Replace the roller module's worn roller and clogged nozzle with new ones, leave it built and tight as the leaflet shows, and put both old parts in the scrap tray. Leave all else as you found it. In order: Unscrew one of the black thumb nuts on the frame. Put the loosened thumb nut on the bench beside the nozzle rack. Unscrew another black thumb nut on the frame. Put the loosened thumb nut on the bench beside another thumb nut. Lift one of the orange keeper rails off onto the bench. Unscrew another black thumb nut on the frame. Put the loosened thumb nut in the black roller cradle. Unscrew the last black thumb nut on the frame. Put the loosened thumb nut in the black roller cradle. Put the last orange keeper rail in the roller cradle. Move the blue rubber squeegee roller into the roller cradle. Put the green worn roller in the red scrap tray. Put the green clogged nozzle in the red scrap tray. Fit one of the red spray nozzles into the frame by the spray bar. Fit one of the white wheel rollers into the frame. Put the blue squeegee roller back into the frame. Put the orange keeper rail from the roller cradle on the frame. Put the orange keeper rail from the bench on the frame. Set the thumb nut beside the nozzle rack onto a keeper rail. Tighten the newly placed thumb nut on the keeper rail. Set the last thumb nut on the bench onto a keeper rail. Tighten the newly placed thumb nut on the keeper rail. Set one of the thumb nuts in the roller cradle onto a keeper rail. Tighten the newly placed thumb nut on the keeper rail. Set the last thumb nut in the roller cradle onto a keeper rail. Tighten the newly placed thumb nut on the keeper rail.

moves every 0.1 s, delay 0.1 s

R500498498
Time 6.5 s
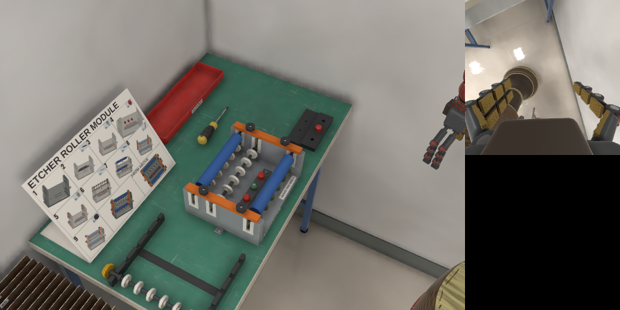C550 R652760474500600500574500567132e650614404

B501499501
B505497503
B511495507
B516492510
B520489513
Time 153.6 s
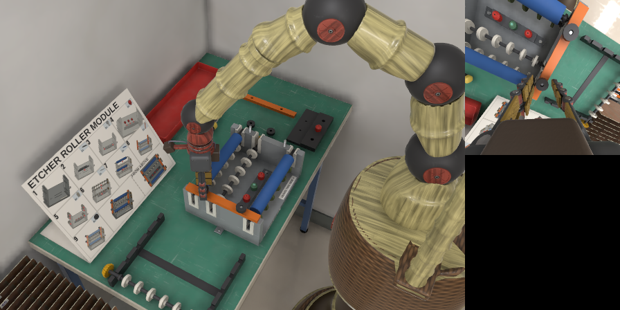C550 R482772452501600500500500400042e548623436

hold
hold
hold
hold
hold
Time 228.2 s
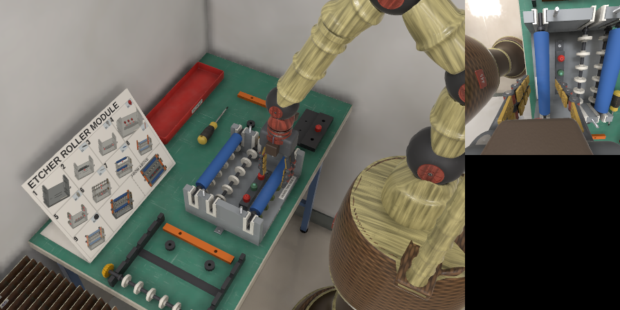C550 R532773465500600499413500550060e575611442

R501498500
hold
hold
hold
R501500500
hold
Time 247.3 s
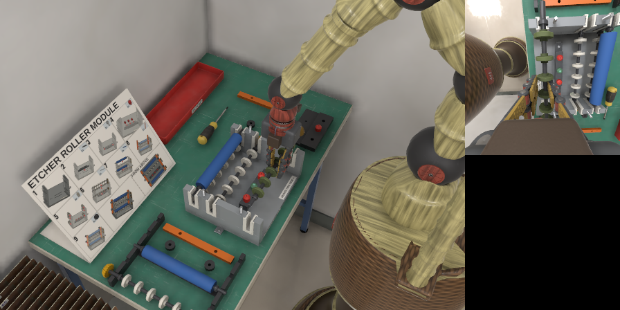C550 R533764464500600500413500550021e581606438

hold
hold
hold
R496498517501500501500
R489498533
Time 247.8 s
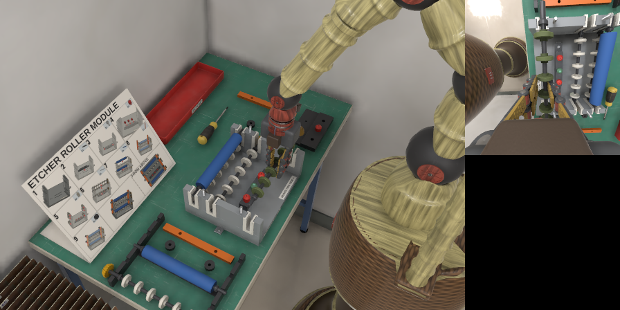C550 R533764465500600500413500550021e581606438

R487498540500500501500
R487498540501500501500
R488497539
R489497539502500502500
R489497539
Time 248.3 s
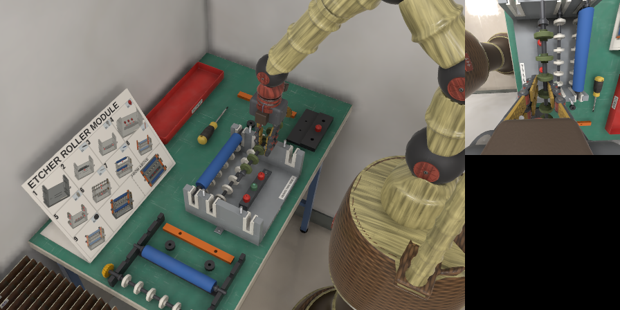C550 R526764484498600500413499550021e576610448

R489497539502500501500
R488497539502500501500
R487498539
R487497539501500502500
R487497538
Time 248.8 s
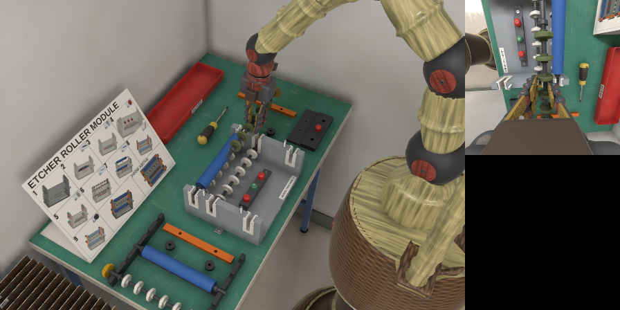C550 R518763508496600501413496550021e572614459

R488497538502500502500
R488498537
R487498537502500501500
R486498538502500501500
R487497538502500502500
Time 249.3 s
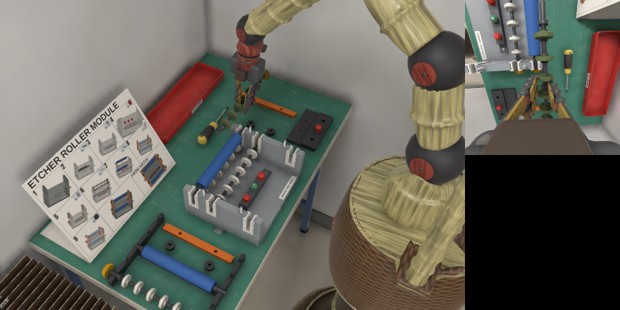C550 R510763529494600502413493549021e567621470

R486498535
R479502530502500502500
R472507524502500502500
R467509521502500502500
R466509520502500502500
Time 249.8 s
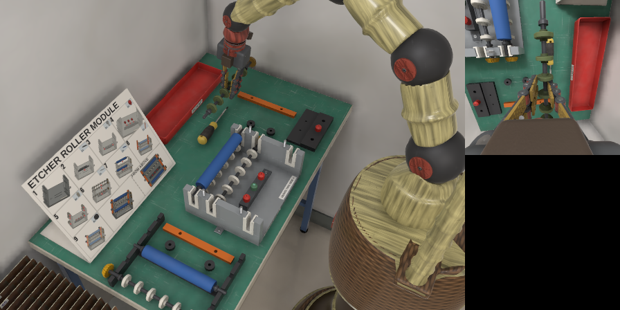C550 R498765547491600504414490549021e561631480

R466509520502500503500
R467509521
R467509520502500503500
R467509520
R467509520502500503500
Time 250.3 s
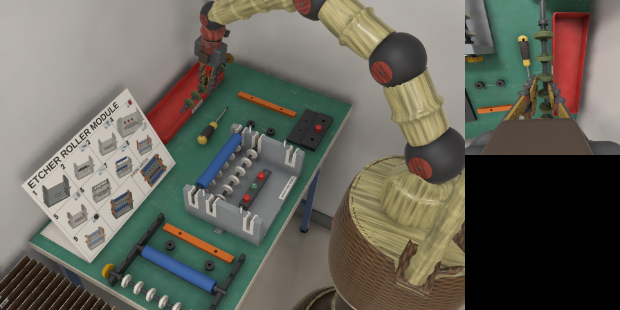C550 R480772559488599506414487549021e551646488

R467510520
R467510520502500503500
R468511519
R475519514
R481530509
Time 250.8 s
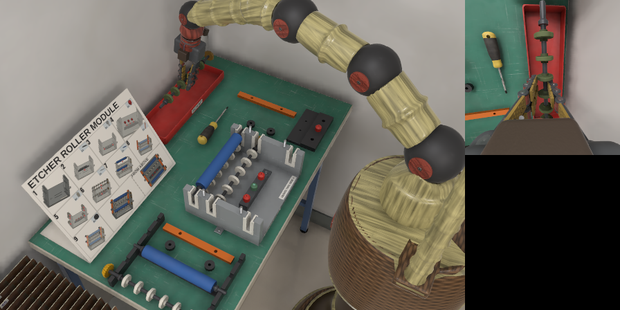C550 R462779570485599507414484549021e541666495

R484535506
R486532505
R492519502
R498505499
hold
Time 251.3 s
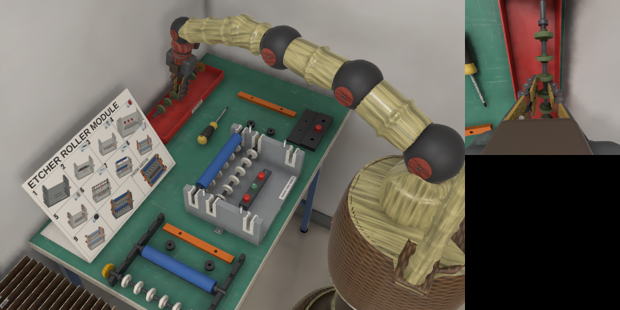C550 R455794574485599507414484549021e536689498

hold
hold
hold
R500499497
R500499496
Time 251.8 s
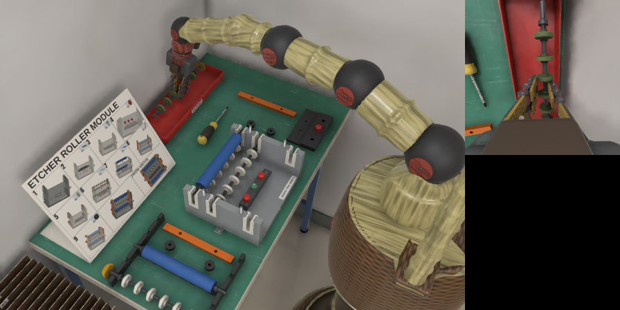C550 R454794574485599507414483549021e536689498

hold
hold
hold
hold
R501504498
R501511497
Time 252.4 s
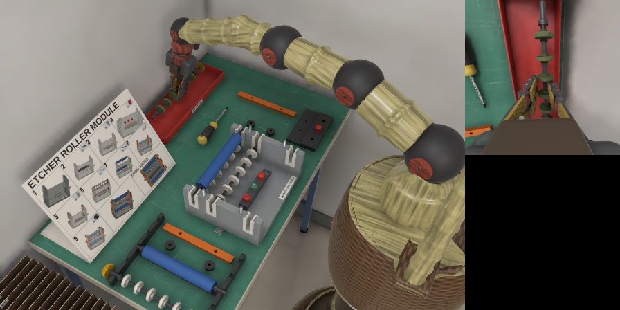C550 R454795574485599507414483549021e535689498

R502515497
R502513498
R502509498
R502505497501500501500
R502504497
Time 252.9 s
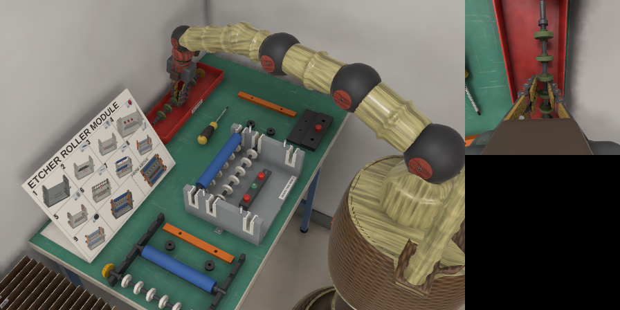C550 R454802574485599507414483549021e535695499

R502503498
hold
hold
R502500497499500500515
R502499497
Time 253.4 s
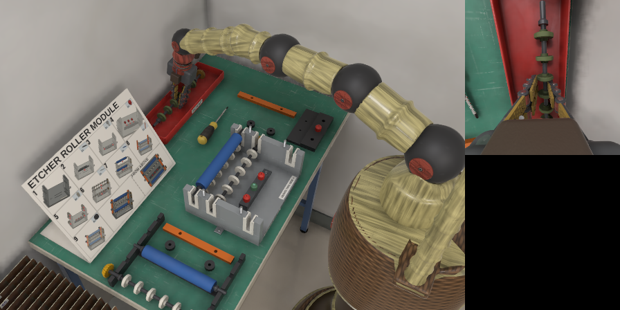C550 R454804574484598509414482548021e535695498

hold
hold
hold
hold
hold
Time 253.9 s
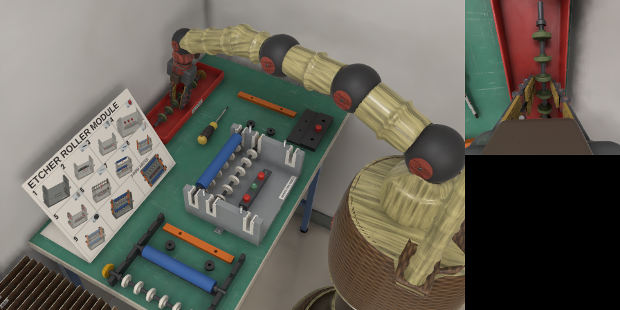C550 R454804574484598508414482549036e535696498

hold
hold
hold
R503489497
R504479496
R504471496
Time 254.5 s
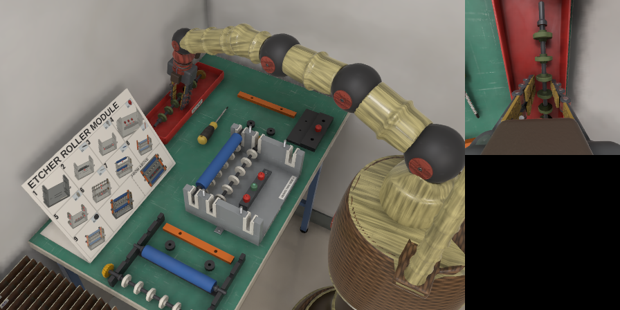C550 R455803573485599508414483549036e535694498

R506472495
R505473496
R504475497
R503485497
hold
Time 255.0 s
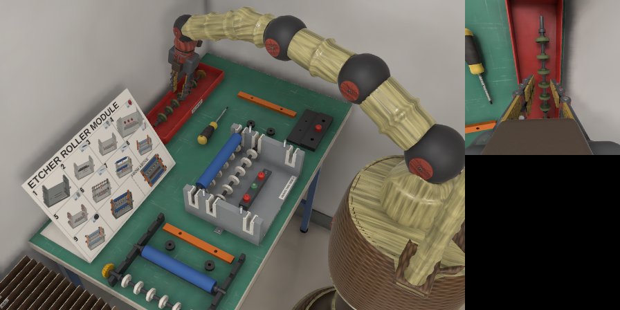C550 R457789572484598508414482549036e537680497

hold
hold
hold
hold
R501496498
